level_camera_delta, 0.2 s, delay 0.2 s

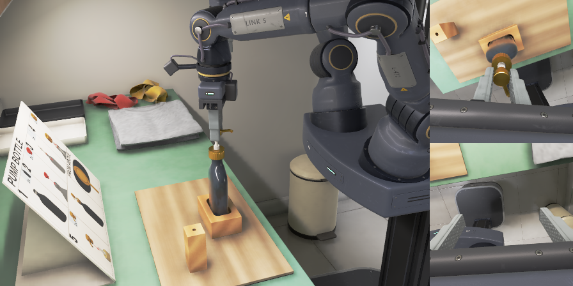R 12 287 1240, 0 100 0, -22 0 98, 110. L -11 393 874, 0 100 0, 16 0 99, 22. Base. Camera 633, -2 43 90, 100 4 0

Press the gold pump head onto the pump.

R500500500 L500506500500500499489 B500500500
